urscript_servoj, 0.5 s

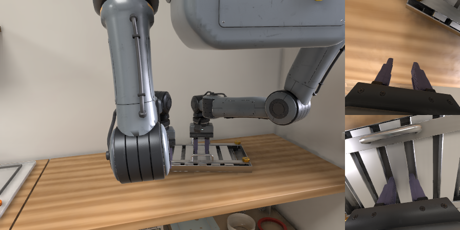R joints 13 -8 -27 72 14 -87 29, 466 -36 33, 0 0 -100, 27 96 0, 33. L joints -24 0 -8 121 -27 -98 -149, 275 163 91, 0 0 -100, -5 -100 0, 46. Torso joints 728. Base. Camera -473 260 458, 95 -18 -26, -19 -98 -3
servoj([0.2298, -0.1357, -0.4699, 1.2533, 0.2497, -1.5196, 0.5112]) # right
rq_move(165) # right
servoj([-0.4244, -0.0018, -0.1364, 2.1042, -0.4678, -1.7017, -2.6028]) # left
rq_move(131) # left
set_torso([0.728])
set_base([0.000, 0.000, 0.0000])

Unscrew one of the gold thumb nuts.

servoj([0.2339, -0.1244, -0.4840, 1.3153, 0.2579, -1.5780, 0.5131]) # right
rq_move(214) # right
servoj([-0.4168, -0.0030, -0.1349, 2.0994, -0.4675, -1.7020, -2.6047]) # left
